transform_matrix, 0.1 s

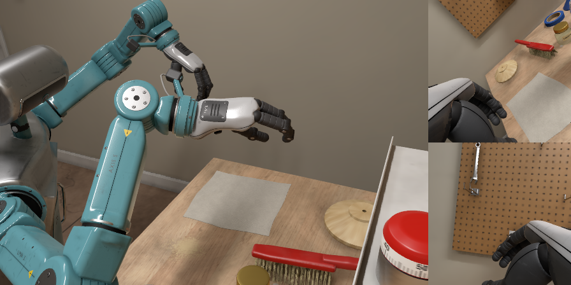R 594 -396 327, 77 11 -63, 49 -74 46, 32, tips 15 23 125, 21 70 126, 4 70 125. L 557 8 246, 0 0 -100, -73 68 0, 32, tips 15 -23 124, 21 -71 125, 4 -70 125. Camera 330 -940 642, 25 84 -48, 95 -31 -5
right matrix: 0.415 0.489 0.767 0.594 0.663 -0.740 0.112 -0.396 0.623 0.463 -0.631 0.327; gripper: 0.032; thumb: 0.015 0.023 0.125; index: 0.021 0.070 0.126; middle: 0.004 0.070 0.125
left matrix: -0.678 -0.735 0.000 0.557 -0.735 0.678 0.001 0.008 0.000 0.001 -1.000 0.246; gripper: 0.032; thumb: 0.015 -0.023 0.124; index: 0.021 -0.071 0.125; middle: 0.004 -0.070 0.125

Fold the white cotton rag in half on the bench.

right matrix: 0.358 0.586 0.727 0.604 0.742 -0.651 0.159 -0.375 0.567 0.483 -0.668 0.314
left matrix: -0.734 -0.679 0.000 0.563 -0.679 0.734 0.001 0.009 0.000 0.001 -1.000 0.234; thumb: 0.015 -0.024 0.124
